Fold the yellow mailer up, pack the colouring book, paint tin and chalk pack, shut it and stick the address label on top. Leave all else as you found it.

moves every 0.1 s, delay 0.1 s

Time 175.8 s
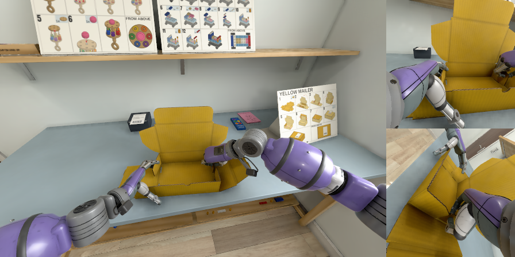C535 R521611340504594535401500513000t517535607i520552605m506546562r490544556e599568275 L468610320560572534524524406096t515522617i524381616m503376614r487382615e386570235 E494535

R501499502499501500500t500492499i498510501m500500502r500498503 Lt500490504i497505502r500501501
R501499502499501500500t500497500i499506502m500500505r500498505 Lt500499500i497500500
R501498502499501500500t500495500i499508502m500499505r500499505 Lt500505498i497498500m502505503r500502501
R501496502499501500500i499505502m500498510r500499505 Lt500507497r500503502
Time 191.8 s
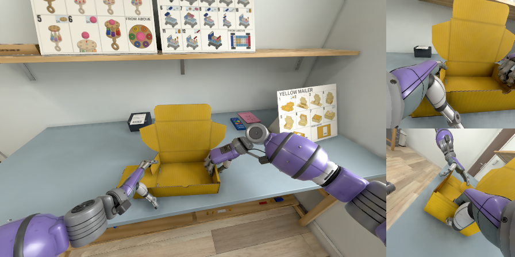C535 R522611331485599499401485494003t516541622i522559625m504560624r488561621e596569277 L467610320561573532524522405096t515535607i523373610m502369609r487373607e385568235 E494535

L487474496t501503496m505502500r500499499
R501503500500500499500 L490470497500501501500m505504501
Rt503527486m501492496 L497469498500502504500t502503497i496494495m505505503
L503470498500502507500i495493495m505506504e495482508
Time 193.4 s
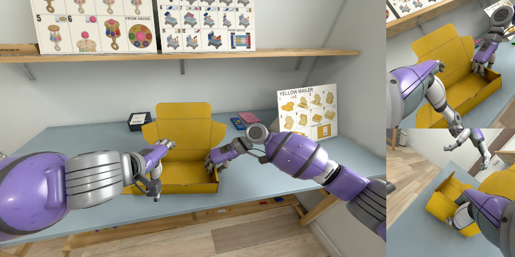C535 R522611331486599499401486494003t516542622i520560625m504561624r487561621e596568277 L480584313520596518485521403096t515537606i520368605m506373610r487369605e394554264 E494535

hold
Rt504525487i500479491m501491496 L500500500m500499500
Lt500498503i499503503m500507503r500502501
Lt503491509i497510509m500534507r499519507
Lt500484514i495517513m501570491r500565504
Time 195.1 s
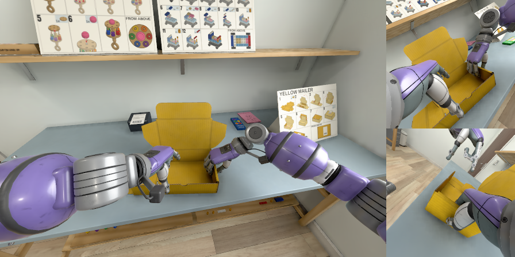C535 R522611331486599499401486494003t515542622i517560625m504561624r487561621e596568277 L485585312519596518475523406060t515504625i515402626m506456573r490460565e395555265 E494535

L511504499502507503500t500505499i500497499m500500502r500500501
L510504499502507502500t500500499i500501499
L510504499502507502500
Ri503478491 L511504499502508502500t500497499i500502499
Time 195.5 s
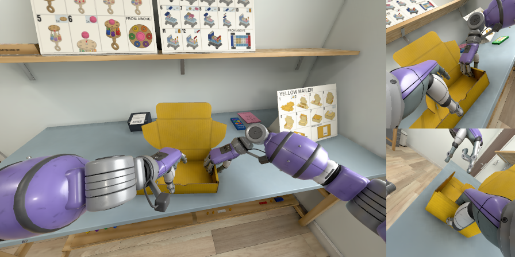C535 R522611331486599499401486494003t515542622i517560625m504560624r487561621e596568277 L489587312517597519464524410058t515503625i515405626m506456574r490460566e398556267 E494535

L511504499502508502500i499503500
L511504499502507502500t499496500i499505497
Ri498481492 L511504498501507502500t500496499i500504497
L511504498501507502500t500496497i501505493
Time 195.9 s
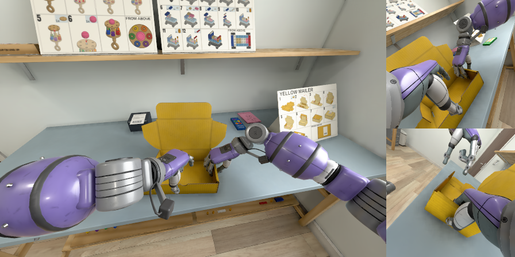C535 R522611331486599500401486494003t516542622i523560625m504560624r487561621e596568277 L494588311516597520453526415051t515499625i515410625m506456574r490460566e400557269 E494535

L512504499502507502500t500496494i500503495e506499506
L513505500502506502500t500493498i500504500m500500499e508500508
L516506501501504501500t501484500i501513500m500500497r500500497e511504509
Rt502524488 L519507502t500498497i500504493m500501500r501500500e516507511
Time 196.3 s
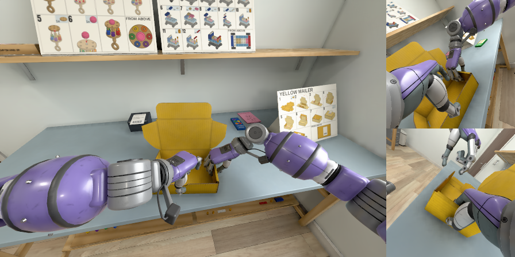C535 R522611331486599500401486494003t516542622i521560625m504560624r487561621e596568277 L499590311515597521444526421042t515492620i515415619m506456574r490460566e403557272 E494535

L521508503500501500500t500501491i500499492m500500501r500500501
L523509503t499504492i499496493
L523509504t499500492i500501494
L523509504t501496493i501504495
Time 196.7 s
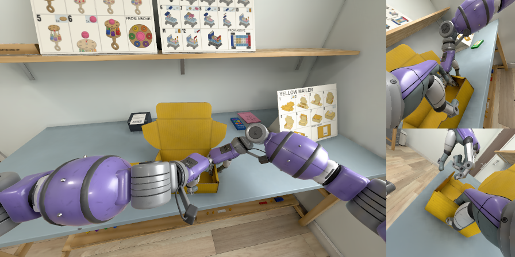C535 R522611331486599499401486494003t516542622i521560625m504560624r487561621e596568277 L508594312515597520442526423035t516488614i515420612m506456574r490460566e411561277 E494535

L523508504t501495495i501504498
L521508503
L513505502t500497499i500503499r500500499
Lt500494498i501507498m500500497r500500497
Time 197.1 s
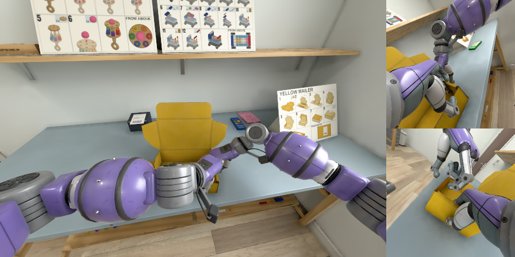C535 R522611331486599499401486494003t516542622i521560625m504560624r487561621e596568277 L518597313515597520442526422028t516483607i516424608m506456574r490460566e421565281 E494535

Lt500499499i500499500m500500501r500501500
Lt500501500m500500501r500500501
L499501500i499496501
L495506501500502500500e493497498
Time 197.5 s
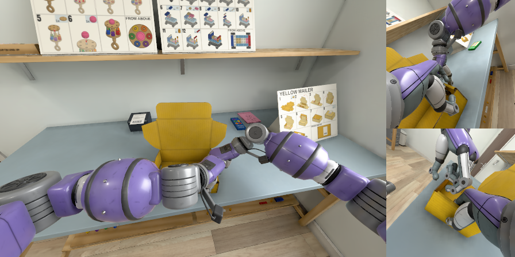C535 R522611331486599500401486494003t516542622i521560625m504560624r487561621e596568277 L519598314516597521442526423025t516481606i516426607m506456574r490460566e422565281 E494535

L492511502500504500500
L493512502
L498512500
L500509500
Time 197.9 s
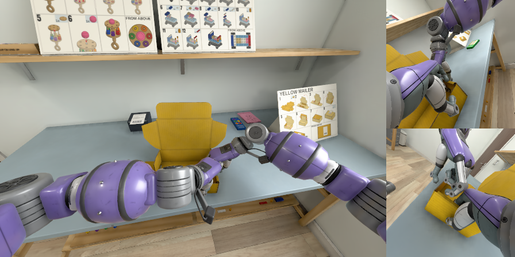C535 R522611331486599499401486494003t516542622i521560625m504560624r487561621e597568277 L517601314516597520440526425026t516482606i516424608m506456574r490460566e419565279 E494535

L500507500
L500508500
L500509500i500501502
hold
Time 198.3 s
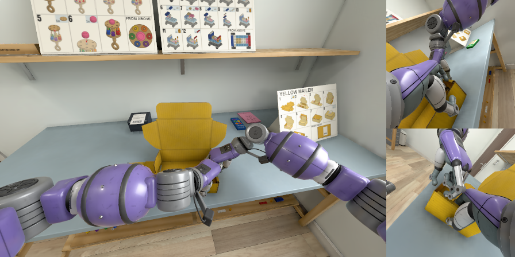C535 R522611331486599500401486494003t516542622i521560625m504560624r487561621e596568277 L517603314517596521440527425027t516482606i516424606m506456574r490460566e418567278 E494535

Rt501523489i499480492
Li499500504
hold
Rt501520490i498483492 Li499500505
Rt500515494i498486494m501492496r500499500 L500510499
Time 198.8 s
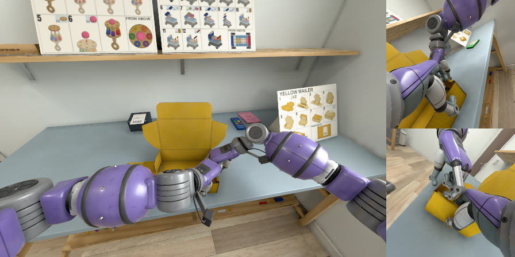C535 R522611331486599500401486494003t516542622i522560625m504560624r487561621e596568277 L517603314518596522440528425026t516482606i516425606m506456574r490460566e418567278 E494535

Rt499511496i499488495m501494496 L500512499
Rt499508497i500489496m500494497 L499514499
Rt499507498i500491497m500495498 L499515499i499500505
Rt499506498i499492497m500496498r499500500
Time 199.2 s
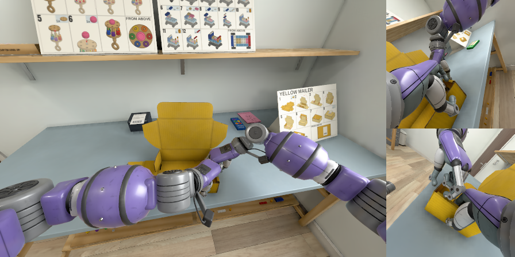C535 R522611331486599500401486494004t515541623i522560625m504560623r487561621e596568278 L517603315518596522440529425026t516482606i516425606m506456574r490460566e418567278 E494535

Rt500505498 L499515499
Ri499493498m500497498
Ri500494498m500497499r501499500
Rt500505499 Li499500506
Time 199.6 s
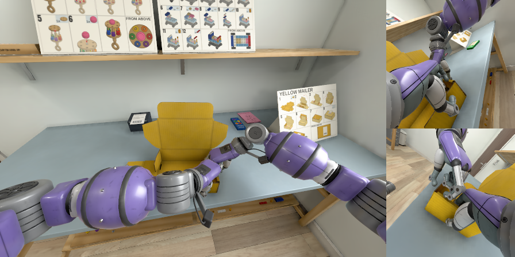C535 R522611331486599500401486494005t515540623i521560625m504560623r486561621e596568278 L517603315519596523440529426026t516482606i516425606m506456574r490460566e418568278 E494535

Rt500504499m500497499
Rm500498499
hold
Rt501508498i500493498m500497499
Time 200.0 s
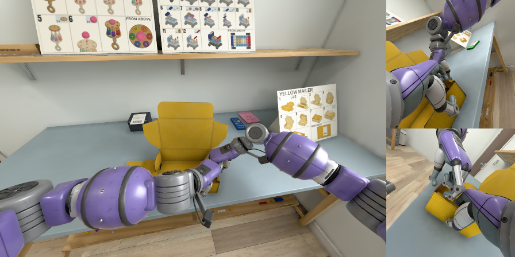C535 R522611331486599500401486494005t515540623i521560625m504560624r487560621e596568278 L517603315519596523440530426027t516482606i516424607m506456574r490460566e418568278 E494535

Rt502518492i499487495m500494497r500498499
Rt503522490i499484494m501492497r500497499
R501501500t502517493i499486495m501494497r500498499
Rt501511496i499490497m500495498r500499500 Li499499506
Rt500504499i500497499m499498499
Rt500500499i500500499m499500500r501500500
Rt500499500i500501500m500501500r500501500
